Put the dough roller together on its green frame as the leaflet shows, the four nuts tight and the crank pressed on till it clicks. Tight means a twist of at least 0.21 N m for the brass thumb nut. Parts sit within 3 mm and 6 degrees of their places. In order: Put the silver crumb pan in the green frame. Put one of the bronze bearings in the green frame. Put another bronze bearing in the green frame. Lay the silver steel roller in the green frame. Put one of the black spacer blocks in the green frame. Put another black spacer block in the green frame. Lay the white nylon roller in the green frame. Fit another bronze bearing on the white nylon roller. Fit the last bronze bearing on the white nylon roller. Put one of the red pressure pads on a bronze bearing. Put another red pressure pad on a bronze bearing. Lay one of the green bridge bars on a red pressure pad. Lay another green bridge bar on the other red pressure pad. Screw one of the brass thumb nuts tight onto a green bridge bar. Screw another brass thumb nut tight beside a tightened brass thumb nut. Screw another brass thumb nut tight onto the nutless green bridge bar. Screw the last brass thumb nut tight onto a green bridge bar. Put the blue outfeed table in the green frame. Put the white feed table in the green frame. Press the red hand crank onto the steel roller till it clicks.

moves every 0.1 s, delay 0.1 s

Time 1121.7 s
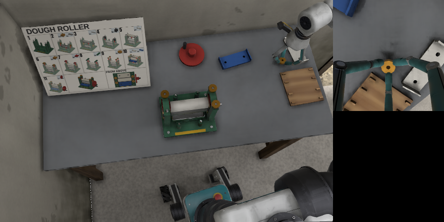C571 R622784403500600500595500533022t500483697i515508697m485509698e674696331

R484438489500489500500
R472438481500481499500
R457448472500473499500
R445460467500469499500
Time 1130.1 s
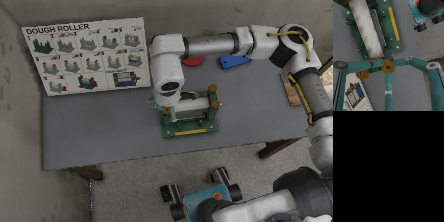C571 R502750335500600500421501438022t500483697i514509697m484509697e586689360

R498501498500527500500t499525491
R498501498500510500500t499525491m543477476
Rt499524491i462486481
Rt499524491
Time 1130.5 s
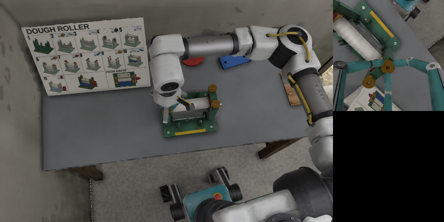C571 R502750335500600500409501458022t500483697i513509697m483508697e586689360

Rt499524491m543478476
R499499499t498525491i462486482
Rt498525491m544478476
Rt498525491
Rt498524491m544478476
Rt498524491
Rt498524491
Rt498524491i463486482
Rt498524491m544479476
Rt499517495i473490489m532485486
R499501499500499500500t500505499i492497498m510495497
R499501499500493500500t500499500i501500500m499500500
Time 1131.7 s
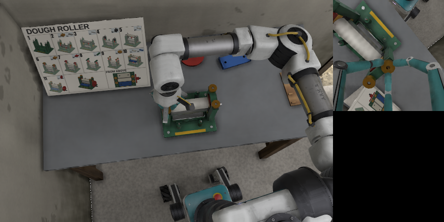C571 R502750335500600500409500458023t500482698i514509697m483509698e586689360

R499502499500472500500t500499500i501501500
R499502499500449499500t500499500i501501500m499501500
R499501499500432499500t500499500i501501500
R499500498500426500500m500501500
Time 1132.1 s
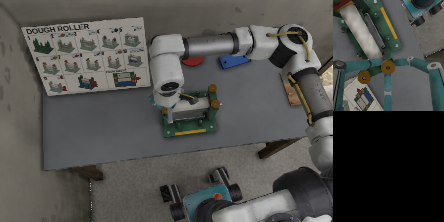C571 R502750335501600500439501421028t500480698i515511698m481509698e586688360

R499499498500424500500m500501500
R499499499500424500500
R499499499500424499500t500501499
R499499499500424499500t500501499
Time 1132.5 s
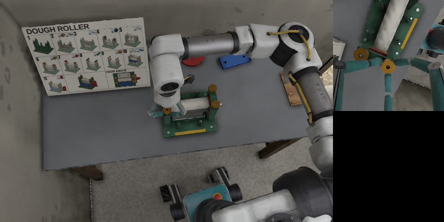C571 R502750335501600501524500403029t500479698i516511698m481510698e586686360

R499499499500424500500
R499498499499424500500
R500499498499424500500i499499499
R500499498500424500500i499498499
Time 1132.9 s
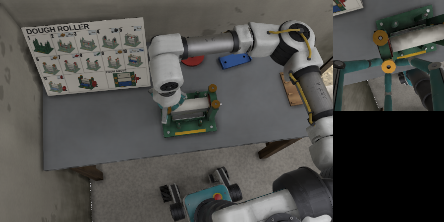C571 R502750335500600500591500458029t500479697i516512698m481510698e587685361

R499499498500424500500
R499499498500424500500
R499499498500424500500
R499499498500424500500i498497500
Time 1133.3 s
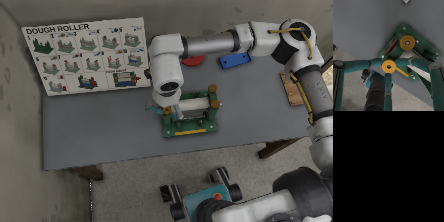C571 R503750336500600500589500545030t500479697i516513697m481510698e587684361

R499499498500424500500
R499499498500424500500
R499499498500425500500i498496499
R499499499500425499500
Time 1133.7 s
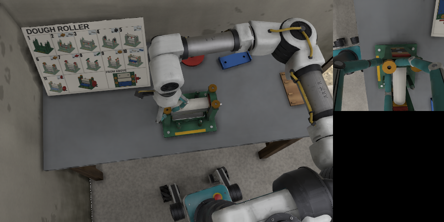C571 R502750335500600500520500598029t500479697i517511698m481510698e587682361

R500500499500424499500i497497499
R500500499500424499500
R500500499499424500500i497497499
R500499499500424500500
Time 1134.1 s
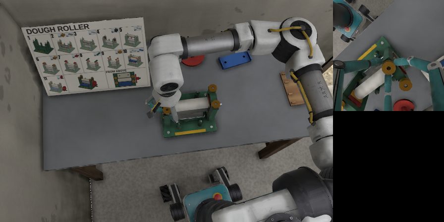C571 R502750335500600500436500577028t500479697i516510697m480510698e587682361

R499499499500424500500i498499499
R499499499500430499500m501500500
R499499499500452499500
R499499499500475500500
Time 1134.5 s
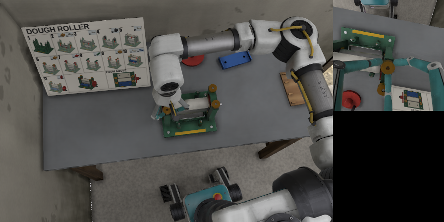C571 R502750335500600500400500507028t500479697i515510697m481510698e587681361

Rt500501500
Ri500499500
hold
Rt500496502i505501502m498502501
Rt500495502i505502502m502500501
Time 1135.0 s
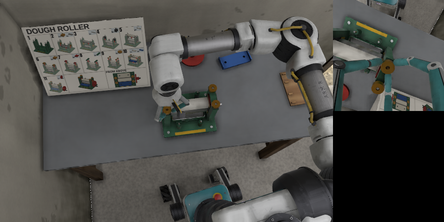C571 R502750335500600500400500500031t500477698i517510698m480511699e587681361

R500499499500501499500
Ri502501501
R500500499500502500500m504498500
R500500499500517500500t500508498i490495497m510494497
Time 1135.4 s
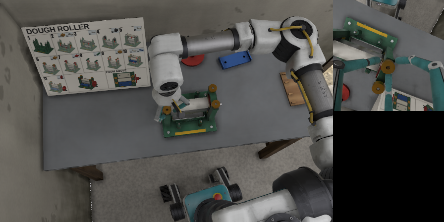C571 R502750336500600500400500502034t500474699i520512699m482511699e587681361

R500499499500541500500t500522493i473485489m526484489
R500499498500561500500t500534487i460477479m540476478
R500498497501572500500t500531487i460478478m542474476
R500498497501575500500m541476477
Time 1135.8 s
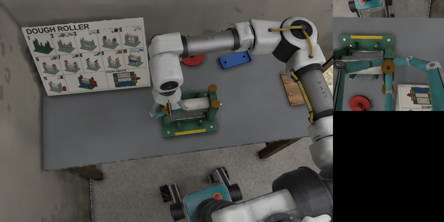C571 R502751336500600500417500556022t500482697i515508697m485509698e587682361

R500498497501576500500t500528488
R500497497500576500500t500528489i460477478
R499497498500576500500
R499497498500576500500
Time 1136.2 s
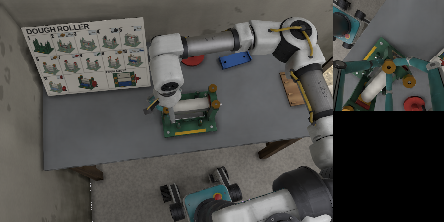C571 R502751336500600500504500600022t500483696i516508697m486510698e587682361

R499497498500576500500
R499497498501576500500
R499497498501576500500i458478478
R499497498501576500500
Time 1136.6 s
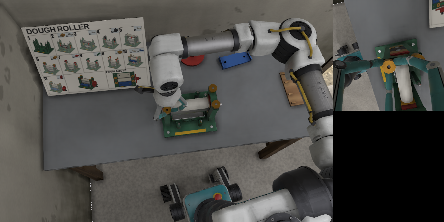C571 R503751336501600500574499568022t500482696i516508697m486510698e587683361

R499497499501576501500
R499497499501576501500
R499497498501576501500
R500497498500576500500i458479477m541477477
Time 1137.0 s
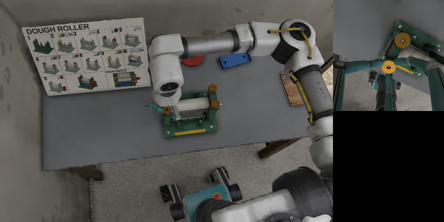C571 R502751336500600501599500485022t500483696i515508698m486509698e587684361

R500497499500576500500
R500497499500576500500
R501498499501576500500
R501498498501576500500
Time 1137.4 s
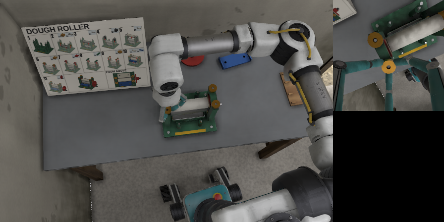C571 R502751336500600500549500413022t500482697i515508697m486509698e587685361

R501497498501576500500t500528489m542478477
R501497498500576500500
R501497498500576500500
R501497498500576500500
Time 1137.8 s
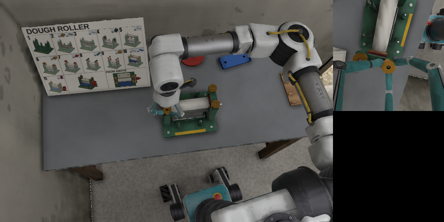C571 R502751336500600500462500407022t500482697i515509697m486509698e587687361

R500497497500576500500
R500497497500561500500
R500497497500536500500
Rt500527490i458479477m542479477
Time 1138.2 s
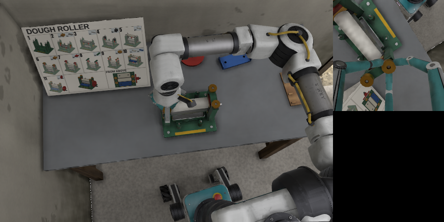C571 R502751336500600500410500456022t500483696i515509697m486510698e587689360

hold
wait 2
R500499498500500500500
hold
hold
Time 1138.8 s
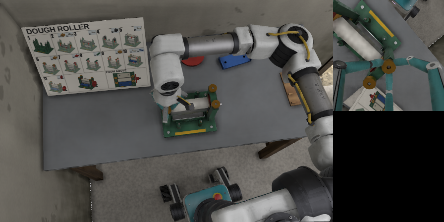C571 R502751336500600500408500460022t500483697i515509697m486510698e587689360

hold
R500498497500499499500t500521493i464483483m535483483
R500497497500494499500t500508498i486493495m514493495
R500497497500473499500t500499500i501500500m499500500
R500498497500450500500t500499500i501500500
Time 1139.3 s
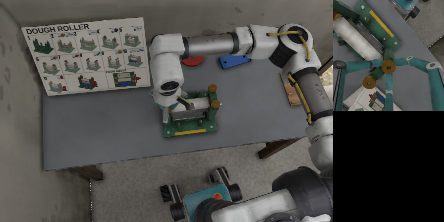C571 R502751336500600500412500452024t500481697i515510698m484510699e587688360

R500498498500433500500t500499500i502500500m500501500
R500498498500426500500t500499500
R499499499500424500500i501500500
R499499499500424500500t500500499m501500499
